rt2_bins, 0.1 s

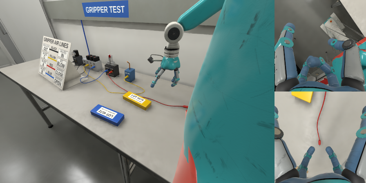R 247 -549 139, -7 -2 -100, -47 -88 5, 109, tips 0 -95 109, 95 0 109, 0 28 123, -28 0 123. L 413 46 600, 0 0 -100, 0 -100 0, 50, tips 0 32 123, 73 0 123, 0 -32 123, 17 0 79. Base. Head -57 35. Camera 121 -74 414, 44 -69 -58, -84 -54 0

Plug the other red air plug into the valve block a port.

0 128 128 128 128 128 128 33 128 128 128 128 128 128 128 128 128 128 128 128 128 128 128 128 128 128 155 128 128 128 128 128 128 128 128 128 128 128 128 117 128 128 128 128
